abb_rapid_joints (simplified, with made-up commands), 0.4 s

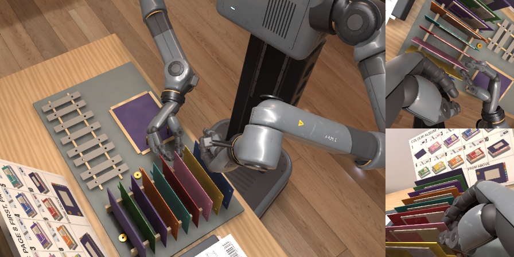R joints 2 44 -59 117 -45 -36 147, 446 4 112, 34 80 -50, 93 -36 4, 8, tips 17 34 124, 25 59 125, 6 59 125, -14 59 121. L joints 30 57 -23 125 99 -91 111, 432 85 257, -50 -79 -36, -34 -20 92, 5, tips 17 -36 124, 24 -58 124, 6 -58 124, -14 -58 121. Torso joints 729. Camera 903 357 1091, -47 -31 -83, -63 77 6
T_ROB_R: MoveAbsJ [1.8,44.4,-59.4,117.2,-45.1,-35.8,147.5], v10, fine, tool0;
T_ROB_R: g_MoveTo 7.8;
T_ROB_R: Set_thumb [16.7,34.4,123.7];
T_ROB_R: Set_index [24.6,58.9,125.0];
T_ROB_R: Set_middle [5.6,58.6,125.0];
T_ROB_R: Set_ring [-13.7,59.4,120.8];
T_ROB_L: MoveAbsJ [29.9,57.3,-23.3,124.6,99.0,-91.4,111.3], v10, fine, tool0;
T_ROB_L: g_MoveTo 5.4;
T_ROB_L: Set_thumb [16.7,-35.8,123.6];
T_ROB_L: Set_index [24.5,-57.6,124.3];
T_ROB_L: Set_middle [5.6,-57.9,124.5];
T_ROB_L: Set_ring [-13.5,-57.9,121.3];
Set_torso [729.3];

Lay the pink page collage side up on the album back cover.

T_ROB_R: MoveAbsJ [2.2,43.1,-59.7,115.9,-45.3,-35.8,147.3], v20, fine, tool0;
T_ROB_R: g_MoveTo 7.6;
T_ROB_R: Set_thumb [16.5,34.5,124.1];
T_ROB_R: Set_index [24.4,58.8,125.0];
T_ROB_R: Set_middle [5.6,58.7,125.1];
T_ROB_R: Set_ring [-13.9,59.7,120.8];
T_ROB_L: Set_thumb [17.3,-36.4,123.2];
T_ROB_L: Set_index [24.3,-57.0,124.5];
T_ROB_L: Set_middle [5.6,-58.0,124.5];
T_ROB_L: Set_ring [-13.9,-57.8,121.3];
